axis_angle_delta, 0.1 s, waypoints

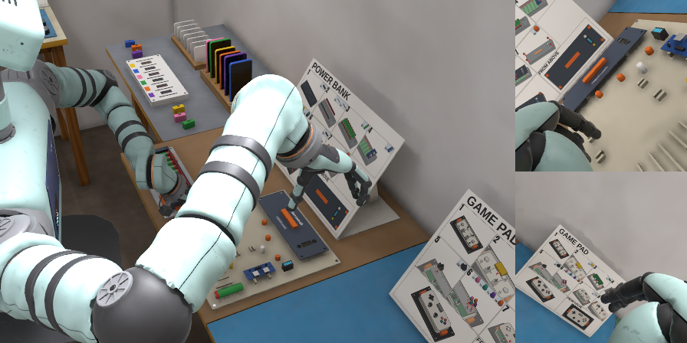R 478 -222 489, 0 0 -100, 100 0 0, 81, tips 13 -10 103, 18 89 104, 3 89 105. L 351 216 60, 0 0 -100, -98 -21 0, 51, tips 13 4 105, 13 -83 105, 5 -36 62. Base. Camera 217 -818 1064, 20 75 -63, 97 -24 2

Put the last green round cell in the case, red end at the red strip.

right position: 0.0 0.0 0.0; rotation: -0.22 0.98 0.03 0.2
left position: 2.5 -10.9 0.0; rotation: 0.08 -0.51 -0.86 0.3; gripper: 5.0; index: 0.0 0.0 0.0; middle: 0.0 0.0 0.0
base: 0.0 0.0 0.0
